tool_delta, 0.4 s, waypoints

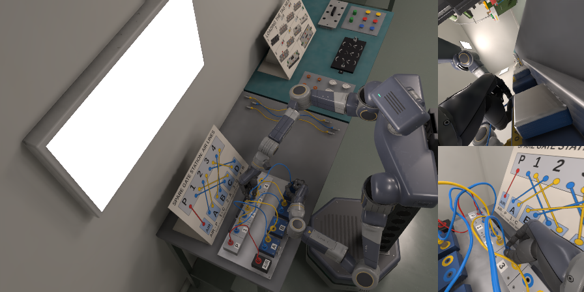R -28 1556 761, 11 82 -57, -99 4 -14, 0, tips 15 35 125, 17 55 126, 7 45 63, -10 43 56, -22 42 51. L 150 1557 826, -47 19 86, -87 8 -49, 0, tips 15 -37 106, 18 -56 108, 6 -45 63, -10 -43 56, -22 -42 50. Base. Camera 1633, -9 83 55, 99 11 0

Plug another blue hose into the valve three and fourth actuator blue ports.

R501501500500500500500t501517495i502485494m500500500r500500500l500500500 L507500501499501501500t504488493i503514492r499500500l500500500 B500500500
